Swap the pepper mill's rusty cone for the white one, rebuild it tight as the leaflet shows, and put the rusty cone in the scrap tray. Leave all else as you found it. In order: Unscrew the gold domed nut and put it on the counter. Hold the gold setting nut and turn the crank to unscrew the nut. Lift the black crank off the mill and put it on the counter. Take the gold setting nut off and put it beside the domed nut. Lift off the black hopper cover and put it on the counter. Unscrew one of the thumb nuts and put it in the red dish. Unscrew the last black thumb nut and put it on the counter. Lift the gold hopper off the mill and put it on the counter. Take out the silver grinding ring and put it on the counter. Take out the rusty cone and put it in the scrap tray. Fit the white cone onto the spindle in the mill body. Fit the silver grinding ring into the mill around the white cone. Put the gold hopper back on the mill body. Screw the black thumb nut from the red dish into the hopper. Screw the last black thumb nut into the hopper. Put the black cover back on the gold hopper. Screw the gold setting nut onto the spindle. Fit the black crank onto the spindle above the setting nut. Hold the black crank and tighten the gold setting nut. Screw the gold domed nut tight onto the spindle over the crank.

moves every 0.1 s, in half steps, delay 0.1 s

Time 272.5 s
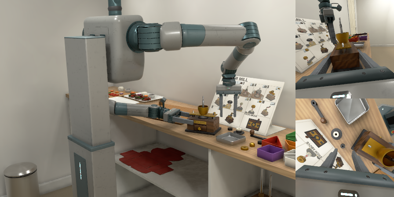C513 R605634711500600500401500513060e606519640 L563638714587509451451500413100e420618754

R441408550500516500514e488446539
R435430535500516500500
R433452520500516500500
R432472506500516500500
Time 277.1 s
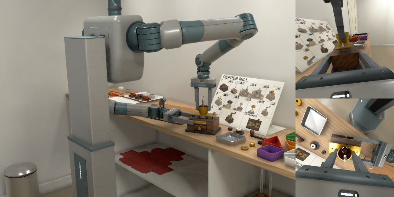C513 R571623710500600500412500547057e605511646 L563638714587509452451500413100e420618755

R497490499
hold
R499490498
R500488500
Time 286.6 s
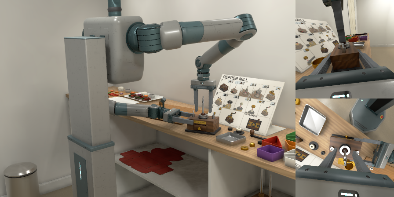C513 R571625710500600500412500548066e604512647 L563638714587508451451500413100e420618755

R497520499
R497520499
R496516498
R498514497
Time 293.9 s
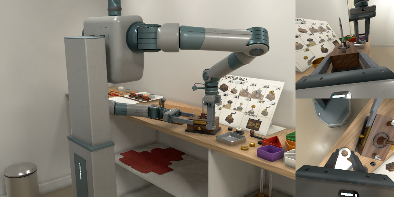C513 R575639675500600499541501591048e608527611 L563638714587508452452500412100e420618754

R498542501
R498538501500502500500
R500530500
R498520501
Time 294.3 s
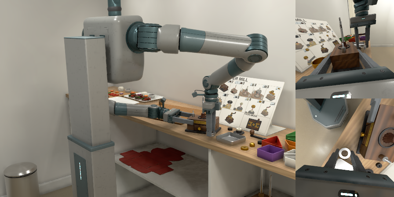C513 R575647675500600500548500588048e607533612 L563638714587508452452500412100e420618754

R497512499
R499508498
hold
hold
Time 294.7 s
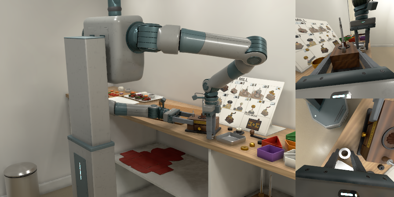C513 R575650675500600500548500588048e607535612 L563638714587508452452500412100e420618754

hold
hold
R497498499500500500514
R497498499500500500513
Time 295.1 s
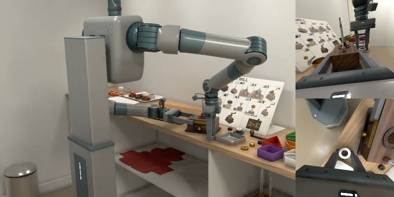C513 R575650675500600500548500588048e607535612 L563638714587508452452500412100e420618754

hold
hold
R498484501
R500460500
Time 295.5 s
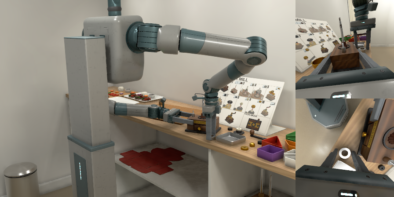C513 R575650675500600500548500588061e607535612 L563638714587508452452500412100e420618754

R498434501
R498418501e506446485
R496428500e504450491
R497452499 Le504498502
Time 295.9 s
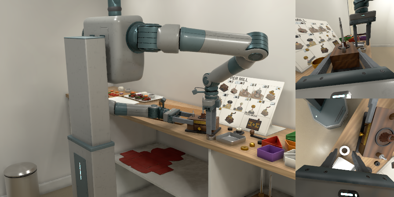C513 R575641675500600500548500588061e607531610 L563638714587508452452500412100e420618754

hold
hold
hold
hold
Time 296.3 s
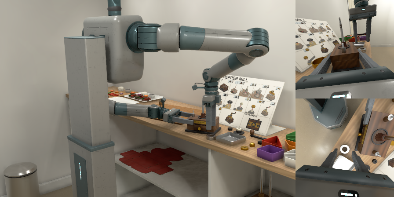C513 R575637675500600500548500588061e607527610 L563638714587508452452500412100e420618754

hold
R497476515500500500496
R499454531500500500493
R500434544
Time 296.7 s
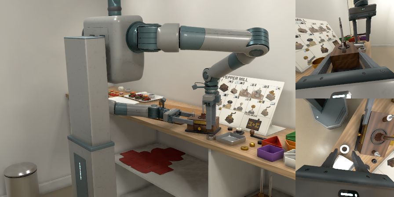C513 R575635676500600500548500588053e608526610 L563638714587508452452500412100e420618754

R500428548500500500497
R499426551
R502430552500500500495e500454541
R510448566e501462555
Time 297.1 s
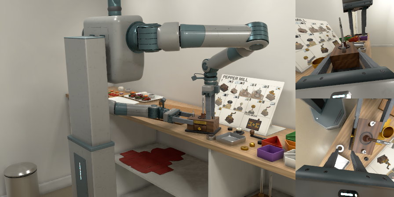C513 R575626683500600500547500588051e608520614 L563638714587508452452500413100e420618754

R518468581500500500494 Le503498501
R524484595
R523494597
R504500580
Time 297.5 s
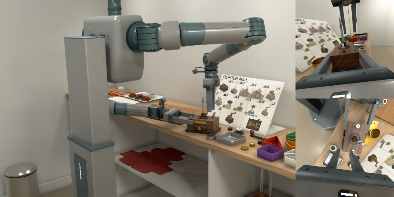C513 R578620696499600500548500588040e608516624 L563638714587508452452500413100e420618754

R484506557
R466510538
R458512528
R456512527e491510549
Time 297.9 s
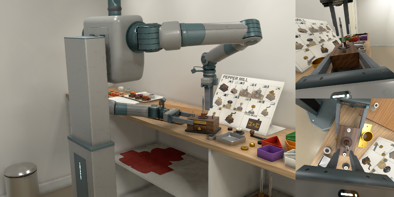C513 R577621706499600500548500588040e607517634 L563638714587508452451500413100e420618754

R457512526
R468510520
hold
hold
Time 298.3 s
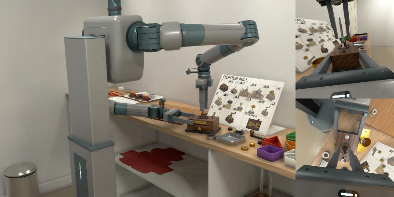C513 R571622709500600500548500588040e606518641 L563638714587508452451500413100e420618754

hold
hold
R496508498500500500496
R496518498500500500493
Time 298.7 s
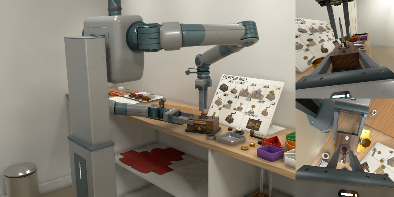C513 R570623710500600500548500588038e606519642 L563638714587508452451500413100e420618755

R497526499
R500528500
R500524500
R499518498500500500497
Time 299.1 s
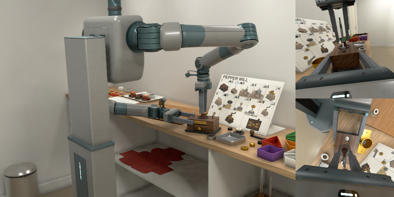C513 R570627710499600500548500588033e606521642 L563638714587508452451500413100e420618755

R497514499500500500507
R497512499
R497510499
R500510500
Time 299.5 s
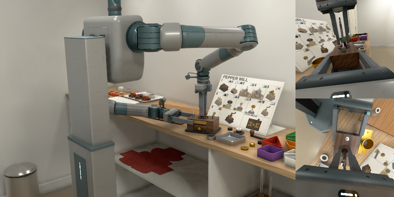C513 R570629710499600500548500588030e606523643 L563638714587508451451500413100e420618755

hold
R499504498502500499503
hold
R496500498500500500475
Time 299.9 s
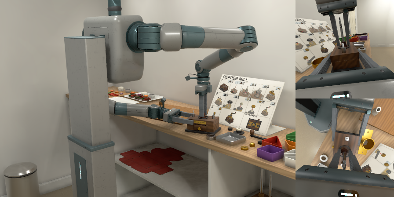C513 R570631710500600500548500588033e605524643 L563638714587508451451500413100e420618755

R497498499
hold
hold
hold
